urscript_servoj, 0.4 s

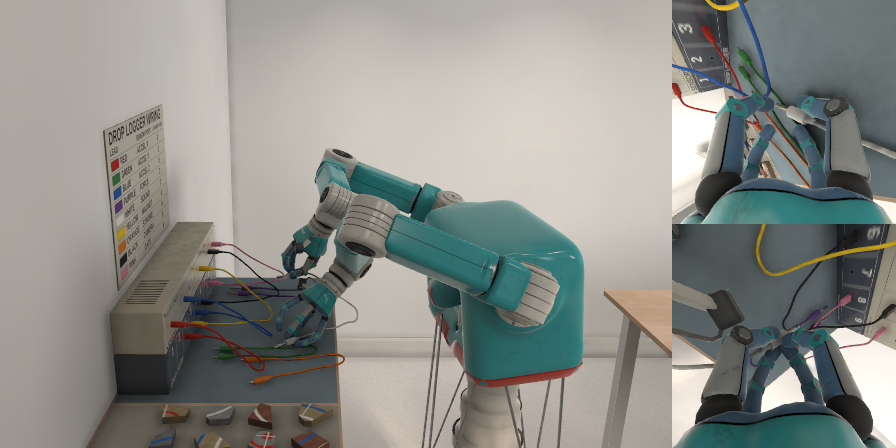R joints 111 43 -77 111 -100 100 -20, 481 -107 106, 48 -23 -85, 23 -90 37, 7, tips 0 -16 123, 6 0 118, 0 4 117, -13 0 122. L joints 122 23 -105 107 -109 91 3, 492 66 26, 68 37 -63, -6 -83 -55, 37, tips 0 27 124, 24 0 123, 0 -24 123, -25 0 123. Torso joints 276. Base. Camera 521 1290 650, -10 -95 -29, -100 10 2
servoj([1.9343, 0.7487, -1.3472, 1.9294, -1.7444, 1.7379, -0.3464]) # right
rq_move(241) # right
set_thumb([0.000, -0.016, 0.123]) # right
set_index([0.006, 0.000, 0.118]) # right
set_middle([0.000, 0.004, 0.117]) # right
set_ring([-0.013, 0.000, 0.122]) # right
servoj([2.1263, 0.4023, -1.8298, 1.8748, -1.9108, 1.5864, 0.0579]) # left
rq_move(179) # left
set_thumb([0.000, 0.027, 0.124]) # left
set_index([0.024, 0.000, 0.123]) # left
set_middle([0.000, -0.024, 0.123]) # left
set_ring([-0.025, 0.000, 0.123]) # left
set_torso([0.276])
set_base([0.000, 0.000, 0.0000])

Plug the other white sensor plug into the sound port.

servoj([1.9330, 0.7487, -1.3477, 1.9250, -1.7452, 1.7360, -0.3510]) # right
rq_move(255) # right
set_thumb([0.000, 0.003, 0.112]) # right
set_index([-0.005, 0.000, 0.110]) # right
set_middle([0.000, -0.006, 0.110]) # right
set_ring([0.009, 0.000, 0.108]) # right
servoj([2.1013, 0.3631, -1.8319, 1.8187, -1.8836, 1.6048, 0.0874]) # left
rq_move(188) # left
set_thumb([0.000, 0.021, 0.124]) # left
set_index([0.020, 0.000, 0.123]) # left
set_middle([0.000, -0.021, 0.123]) # left
set_ring([-0.027, 0.000, 0.125]) # left
